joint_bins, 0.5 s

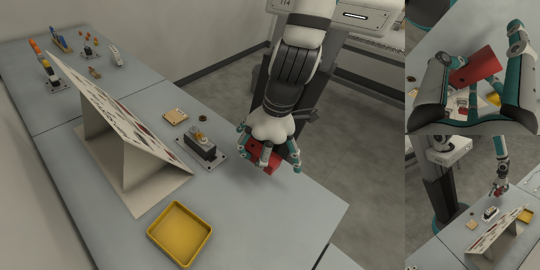R joints -11 45 116 -1 19 23, 500 89 919, 0 -1 -100, 98 -18 0, 43, tips 0 -28 146, 92 -30 144, 17 25 146, -16 25 146, -90 -29 145. Torso joints 853. Base. Camera 862 157 1334, -57 -39 -73, -59 81 3

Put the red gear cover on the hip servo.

155 103 137 129 144 100 46 128 128 129 126 129 128 128 128 128 127 128 127 128 128 128 128 128 128 128
